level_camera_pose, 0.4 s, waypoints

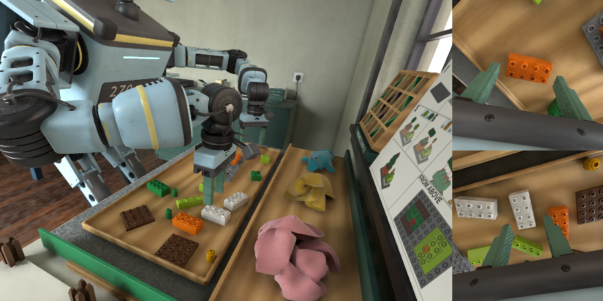R -7 293 435, 0 100 0, -41 0 -91, 44. L 129 325 876, 0 100 0, -95 0 -32, 77. Base. Camera 373, 3 39 92, 100 -7 0
R498573359500600500459500409044 L532581469500600500405500468077 B500500500

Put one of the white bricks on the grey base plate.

R500587360500600500458500409044
